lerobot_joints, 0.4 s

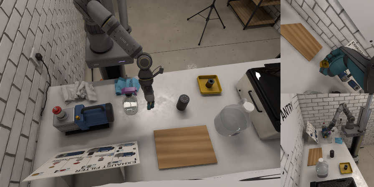R joints 0 33 39 101 -72 39 84, 520 227 199, 0 0 -100, 100 -2 0, 21, tips 13 22 104, 18 56 105, 3 54 105. Torso joints 594. Base. Camera 882 142 923, -51 6 -86, 14 99 -2
{"j1.pos": 0.4, "j2.pos": 32.8, "j3.pos": 39.2, "j4.pos": 101.3, "j5.pos": -72.0, "j6.pos": 39.1, "j7.pos": 83.8, "grip.pos": 26, "thumb_x.pos": 13.0, "thumb_y.pos": 22.0, "thumb_z.pos": 104.3, "index_x.pos": 17.7, "index_y.pos": 56.5, "index_z.pos": 105.4, "middle_x.pos": 3.0, "middle_y.pos": 54.3, "middle_z.pos": 104.9, "t1.pos": 594.0, "forward.pos": 0.0, "left.pos": 0.0, "turn_left.pos": 0.0}

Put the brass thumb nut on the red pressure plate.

{"j1.pos": 20.3, "j2.pos": 20.8, "j3.pos": 51.0, "j4.pos": 98.4, "j5.pos": -48.5, "j6.pos": 41.6, "j7.pos": 53.6, "grip.pos": 8, "thumb_x.pos": 14.4, "thumb_y.pos": 34.6, "thumb_z.pos": 101.1, "index_x.pos": 17.2, "index_y.pos": 47.4, "index_z.pos": 103.1, "middle_x.pos": 3.3, "middle_y.pos": 50.7, "middle_z.pos": 103.7, "t1.pos": 594.0, "forward.pos": 0.0, "left.pos": 0.0, "turn_left.pos": 0.0}
